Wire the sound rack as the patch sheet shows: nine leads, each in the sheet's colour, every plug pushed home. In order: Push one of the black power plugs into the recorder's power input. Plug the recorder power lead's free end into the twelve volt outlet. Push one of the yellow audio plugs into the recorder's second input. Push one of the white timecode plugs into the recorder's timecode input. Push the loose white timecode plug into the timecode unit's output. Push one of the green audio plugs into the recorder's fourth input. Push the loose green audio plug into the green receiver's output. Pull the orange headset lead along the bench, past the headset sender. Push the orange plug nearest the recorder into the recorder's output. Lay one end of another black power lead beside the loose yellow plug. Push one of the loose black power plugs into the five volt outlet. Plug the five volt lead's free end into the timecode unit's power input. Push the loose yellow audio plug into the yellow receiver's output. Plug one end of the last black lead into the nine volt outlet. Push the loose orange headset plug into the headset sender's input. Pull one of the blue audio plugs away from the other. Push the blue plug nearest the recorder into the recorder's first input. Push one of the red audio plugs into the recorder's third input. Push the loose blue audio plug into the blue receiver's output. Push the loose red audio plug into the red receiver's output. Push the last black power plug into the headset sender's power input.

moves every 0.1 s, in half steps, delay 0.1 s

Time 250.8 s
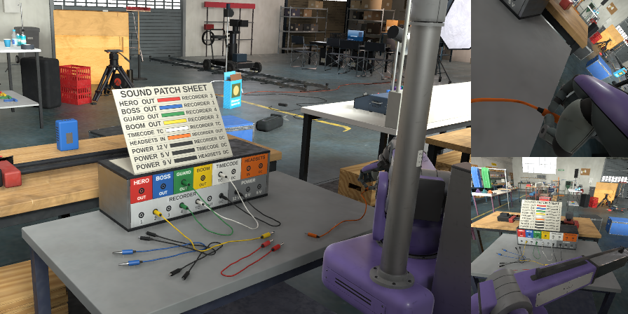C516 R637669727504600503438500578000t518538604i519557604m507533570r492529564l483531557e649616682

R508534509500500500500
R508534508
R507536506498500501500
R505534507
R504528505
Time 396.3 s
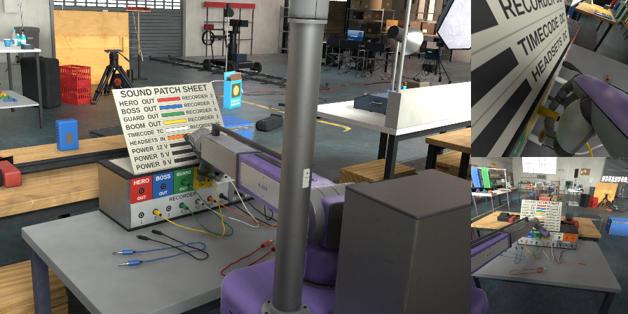C516 R476653695469592522576510564000t516533605i518563605m507533570r492529565l483531557e484604640

Rt501496499i499505500m500502511r499501506l500501509
Rt501499500m500502507l500501506
Ri500499500m500501504r500501503l500500506
Rm500501503r500501503l500500505
Rm500501503r500501503
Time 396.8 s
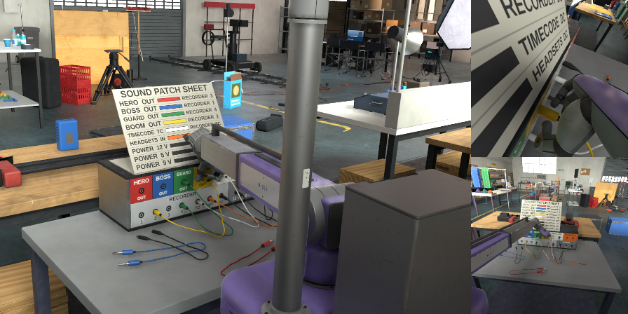C516 R476653695469592522576510564009t517527604i517568605m507534580r492531573l482531566e484604640

Rr500501503
Rm500501503l500501502
Rm500501503r500500502l500501502
hold
R505494496m499501502l500501502
R509488490
R515480478
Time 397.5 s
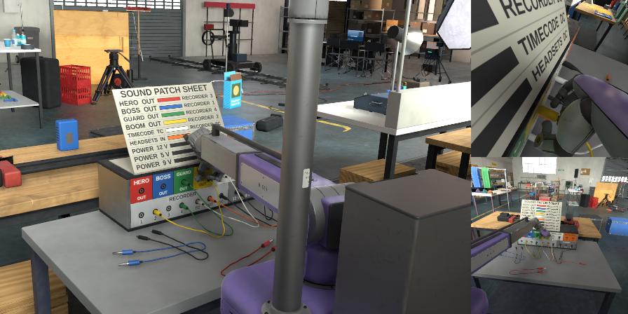C516 R477653694469592522576510564009t517528604i517568605m506536586r492532578l482532570e484603639

R517474469m500500501
R519474457502500499500
R517478449502498499500
R513482434504496498500
R509486418506494498500
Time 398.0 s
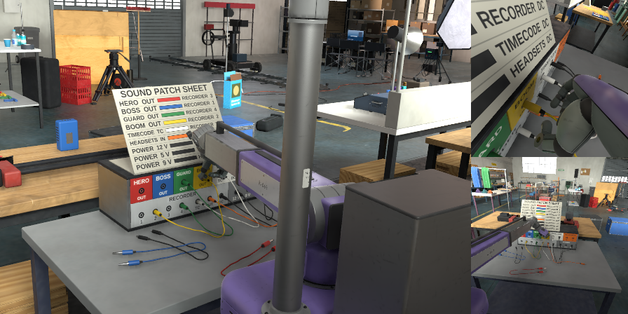C516 R481648685469592523576509565009t517528604i517568605m506536587r492532578l482532571e488599627

R496492404508490499500
R478502398508488499500
R455512404506484499500
R434518417504482500500
R423522426504480500500
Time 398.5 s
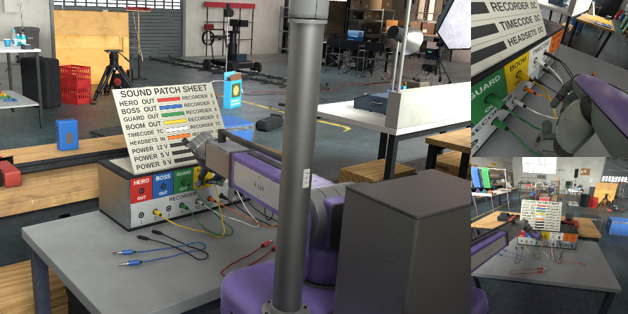C516 R475648662467591526568504573009t517528604i517568605m506536587r492532578l482532571e486602602

R418526430504480500500
R417528433503478503500t500501499i500498499l501500500
R415528434503478503500t501504499i501496498m500499498r500499498l501500498
R416534440503478501500t500501500i500499500m500501500r499500500l501500500
R419542448503478501500t500503499i500497499m500500499r500499498l501500499
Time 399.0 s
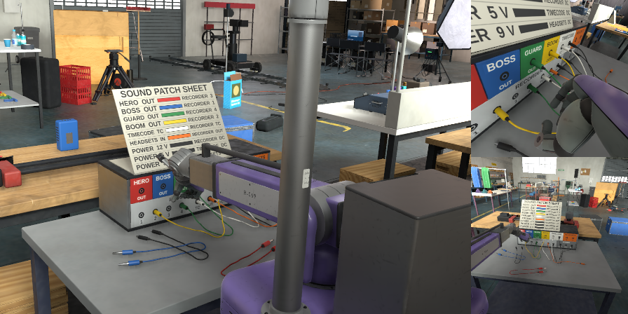C516 R453655644463590524554501584006t518530603i518566604m506536586r492531577l482532570e474610587

R423556461503478503500t500499501i500501501m500501501r500500501l500500501
R425566473502478504500m500500501
R434570487500478504500
R445570493499480503500
R464564498501486502500
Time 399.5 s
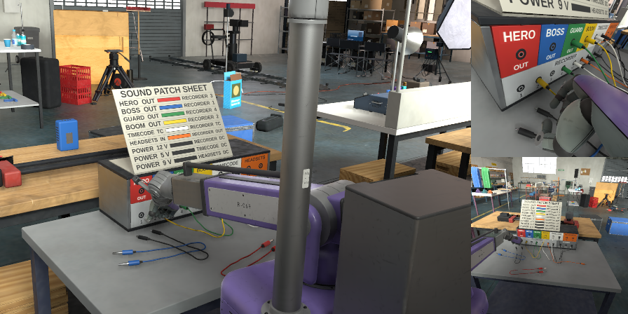C516 R434671637458589518538500593007t518529604i518566605m506536587r492531578l482532570e464624583

R478556499
R487546501
R494534502
R499518503
R502506499
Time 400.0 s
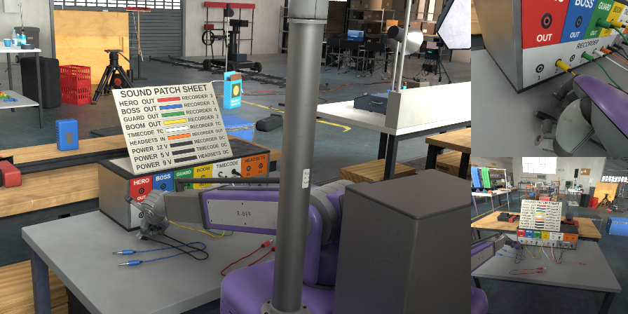C516 R429683637456589516534499594007t518529604i518566605m506536587r492531578l482532570e462634584

R502500499
hold
hold
R504498500
R506500504
R508502503499500503500
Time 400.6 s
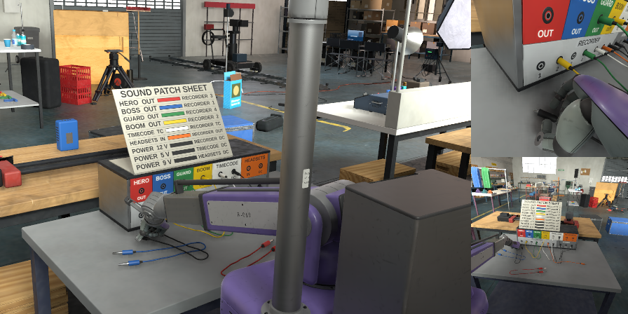C516 R429684637456589516534499594007t518529604i518566605m506536587r492531578l482532570e462634584

R508506503
R505506502
R503508503
R503508501
R503506501
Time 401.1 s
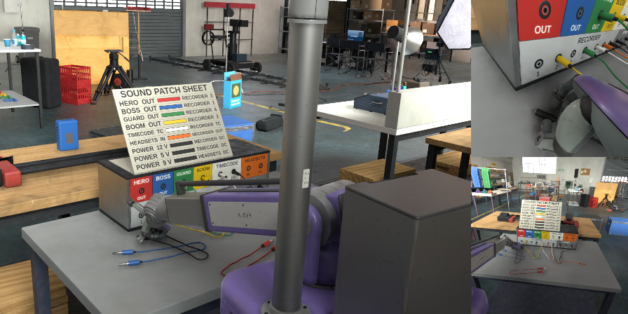C516 R430686638456588516534500594007t518529604i518566605m506536587r492531578l482532570e463636585

R503504501
R503506501
R503506501
R502498499
Ri499501501
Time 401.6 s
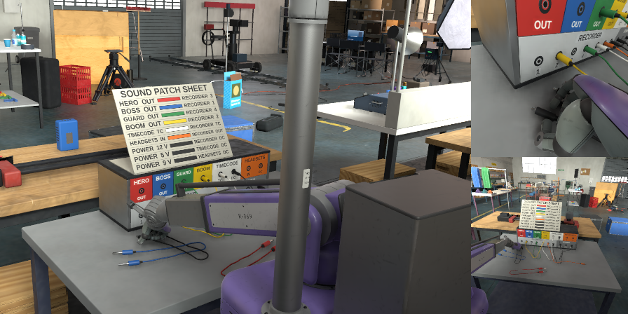C516 R430687638455588516534500594007t518529604i518566604m506536587r492531578l482532570e463637585

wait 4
Rt500502500i500499500
Rt500505500i501495500
hold
Ri501495500
Ri500495499
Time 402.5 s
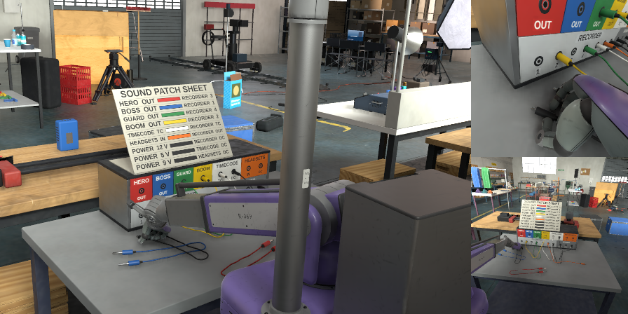C516 R430687638456588516534500594001t518533604i519562605m506536587r492531578l482532570e463637585

Rt499502500i500495499
Rt500502500i501495498
R502500499t500500499i501499499r500500499
Rt500502498i500497498m500499496r500499496l501500497
Ri500497498m500498496l502499496
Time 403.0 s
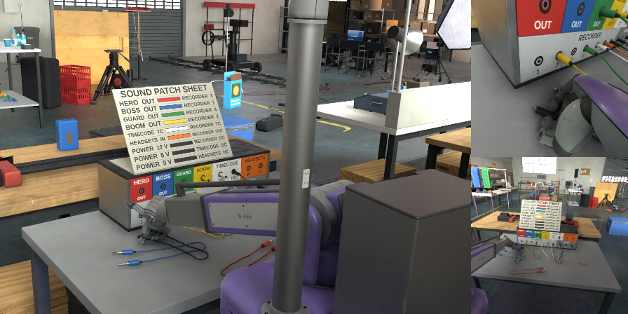C516 R430687638456588516534500594000t518534604i519558604m506536587r492531578l482532570e463637585

Rt500504499i501496498m500498496r500499496
Ri501495498m500498496r500499496l502499496
R503500501m500498496r500499496l501499496
Rt500503498m500499496r500499496
Rm500499496r500499496l501500497
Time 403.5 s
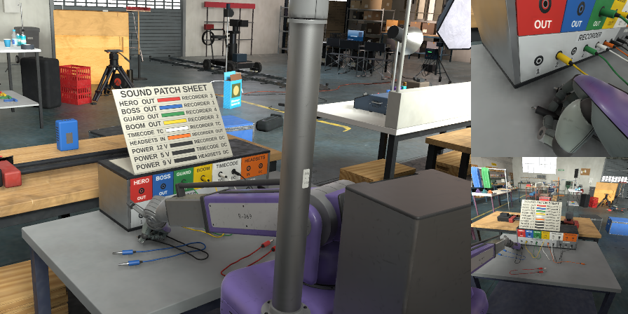C516 R430687638456588516534500594000t518536604i519558604m506533580r492530572l483530563e463637585

Rm500499496r500499496
hold
Rm500500497r500500496l500501498
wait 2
R502490499t499505497i501493496m500500499r500501498
R502482499500502500500t500508495i502490493m500500498r500500497
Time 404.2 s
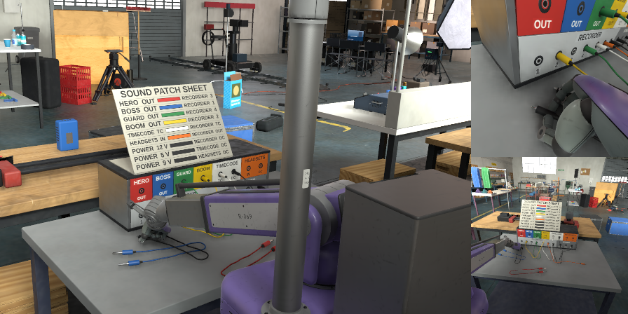C516 R430687638456588516534500594000t518536604i519558604m506533574r492529567l483531559e463637585

R504478500500504500500t500507496i502491495m500500497l501500499
R507478501r500500497
R511478500500502500500m500500498
R513478501500502500500t501507495
R513480501500506500500
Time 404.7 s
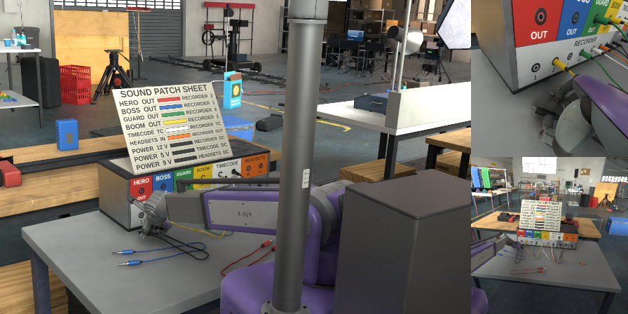C516 R431682638456588517536500593000t518536605i520557604m507533571r492529565l483531557e464632585

R514482503500510500500
R514484503500516500500
R517484504500520500500
R521482504500528500500
R528478503500532500500
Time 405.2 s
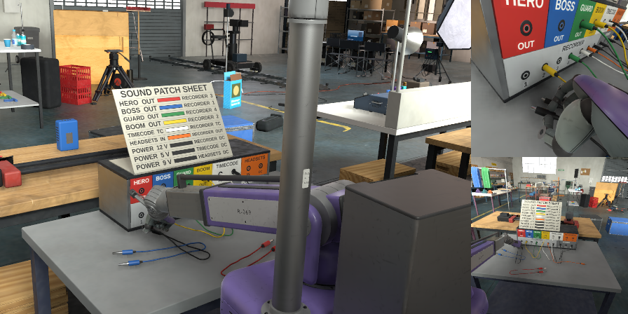C516 R435678639458588522547500588000t518536604i520557604m507533571r492529565l483531557e462629584

R530474505500534500500
R535472507502536499500t501509494i501491495
R538472508501538497500
R542474506499536498500
R544476505500536500500
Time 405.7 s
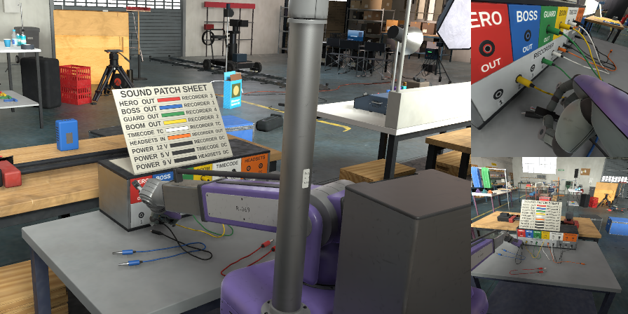C516 R443672641468588534572500569000t518536605i523556604m507533571r492529565l483531557e460624585

R547478504500536500500
R550482505500538500500
R552486504500536500500
R554490505499536498500
R558490504499536498500t502507494i498493496m500500499r499500498
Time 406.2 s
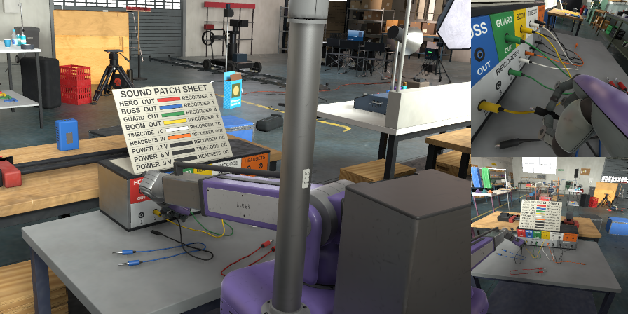C516 R456668642479588542590500544000t518537605i523556604m507533571r492529565l483531557e460620588

R562492502500536500500t502508493i498492495
R564492501500538500500t502509493
R566492502499538498500
R567492504499536498500i501492495
R568494501500536500500
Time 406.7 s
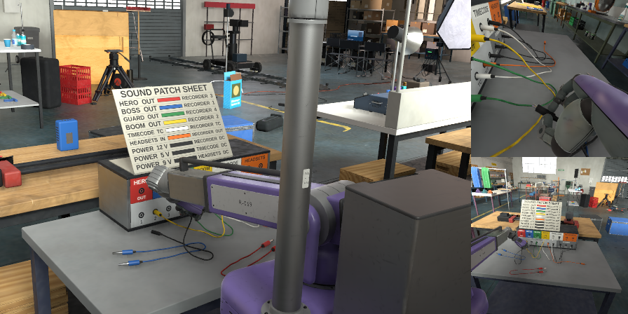C516 R472666643494588546599500513000t520537604i519556604m507533570r492529564l483531557e465619594

R567496500500536500500
R571498498499536498500
R573500497499536498500
R583506495500534500500
R589512495500532500500
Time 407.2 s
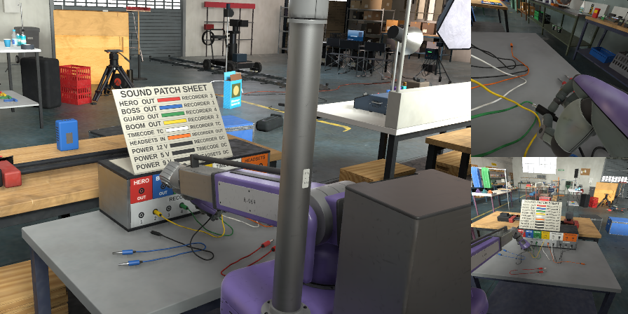C516 R490666643508588546598500482000t520537604i519556604m507533570r492529564l483531557e474619602

R590516492499530498500
R582516493499528498500
R571514494500524500500
R560512494500520500500
R545508494500516500500
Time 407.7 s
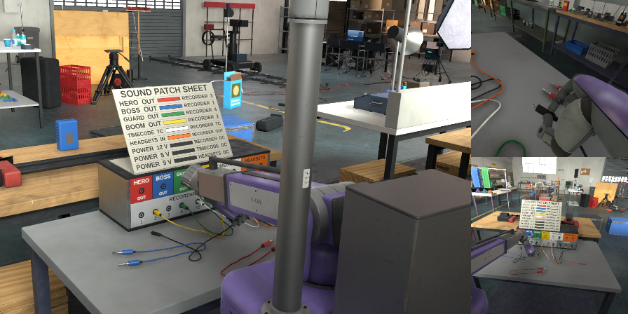C516 R510670642519588543592500460000t520537604i519556604m507533570r492529564l483531557e487622606

R531506496500510500500
R516502497t499508494
R506500498497502499500
hold
R500498500500500500500
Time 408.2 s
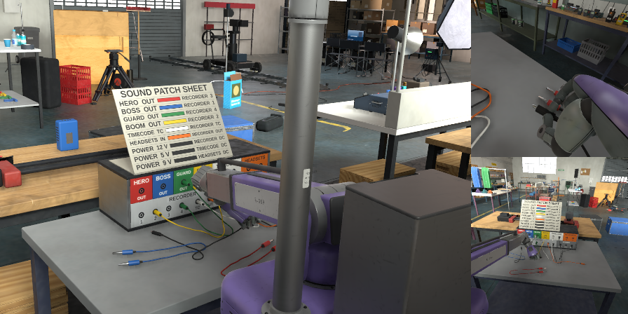C516 R516671641522589541589500454000t519537604i519556604m507533570r492529564l483531557e490623608

hold
hold
B501497500
B503487500
B506474500
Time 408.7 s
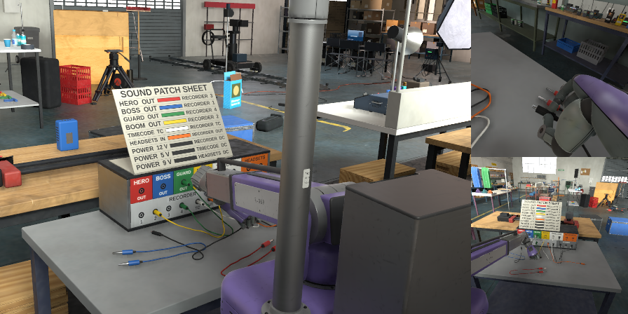C516 R516671641522588542589500454000t519537604i519556604m507533570r492529564l483531557e491623609

B509462500
B512451500
B514444500
B515440500
B515441500
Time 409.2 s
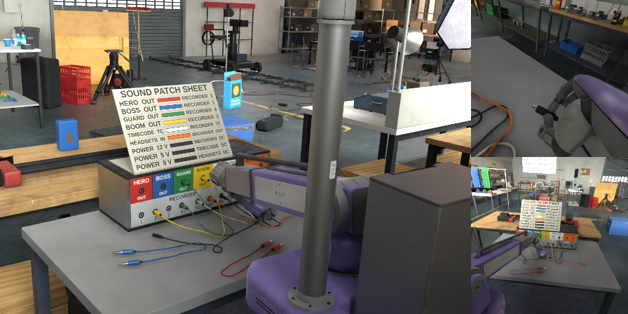C516 R534671659522588541589500454000t519537604i519556604m507533570r492529564l483531557e511623628

B514443501
B512450500
B510459500
B507471500
B504484500
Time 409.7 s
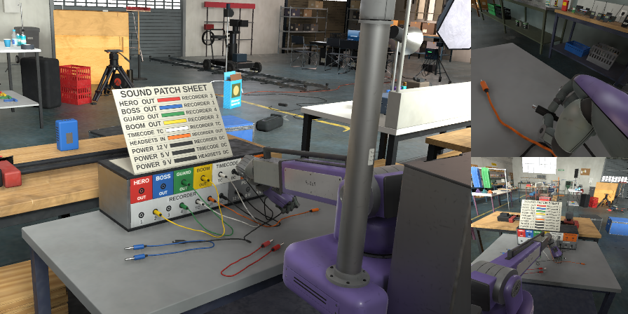C516 R553671679521589541589500454000t519537604i519556604m507533570r492529564l483531557e528623646

hold
hold
hold
hold
hold
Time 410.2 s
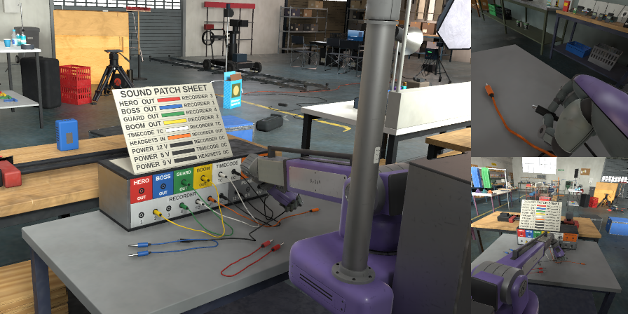C516 R555671680522588541589500454000t519537604i519556604m507533570r492529564l483531557e529623647

hold
hold
R509500505
R517500510
R527500517
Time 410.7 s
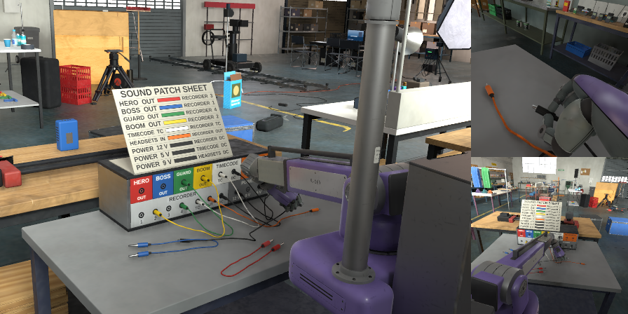C516 R555671681522588541589500454000t519537604i519556604m507533570r492529564l483531557e530623648

R537498521
R549498529
R560498538
R566500542
R567502541
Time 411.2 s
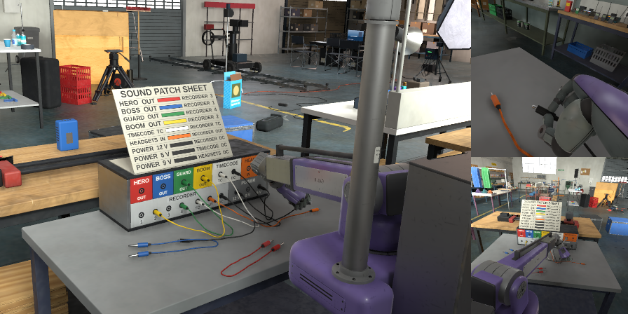C516 R567671688521589541589500454000t519537604i519556604m507533570r492529564l483531557e540624655

R561502535
R550498526
R536498519t499508494i502492496
R525498513
R514498507
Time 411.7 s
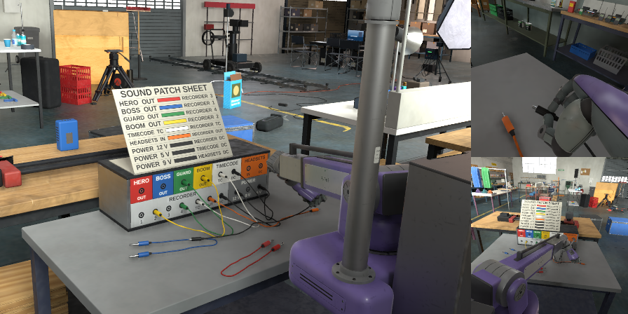C516 R579672696521589541589500454000t518538604i520557604m507533570r492529564l483531557e550624661

R505498502502500499500
Rt500504496i499495497
Rt500501498i498497498
Ri499496497m500500501l500500501
Rr500500499
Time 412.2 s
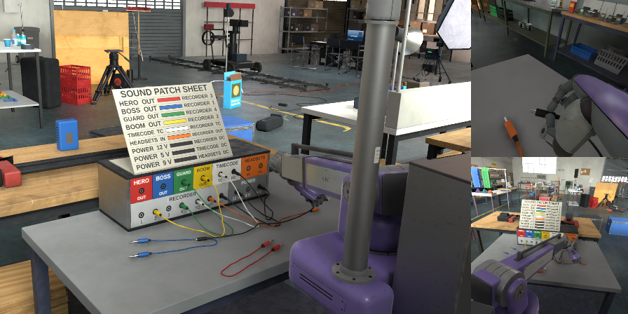C516 R580672696522588542589500454000t517538602i519558605m507533570r492529564l483531557e550624661

hold
R504500498
R510502498500502500500t500500499i500497498m500500502r500501500l501500502
R516506497500506500500m500500504r500501501l501500503
R526510500500510500500t501499499m500501505r499500502l501500504
